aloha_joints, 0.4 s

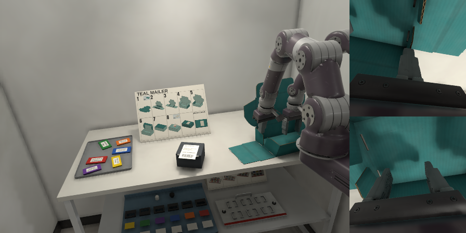R joints -14 49 18 86 0 27 13, 479 -83 60, 0 0 -100, -2 100 0, 67. L joints -14 33 36 85 0 14 15, 494 83 92, 21 -5 -98, -1 100 -6, 0. Torso joints 805. Base. Camera -391 717 659, 89 -19 -41, -25 -96 -9
[-0.240, 0.572, 0.625, 1.485, -0.004, 0.237, 0.262, 0.00, -0.246, 0.861, 0.318, 1.498, 0.006, 0.469, 0.221, 0.71, 0.805, 0.000, 0.000, 0.000]

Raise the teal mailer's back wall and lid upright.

[-0.239, 0.593, 0.625, 1.468, -0.004, 0.234, 0.261, 0.00, -0.065, 0.800, 0.261, 1.486, 0.007, 0.662, 0.040, 0.48, 0.804, 0.000, 0.000, 0.000]
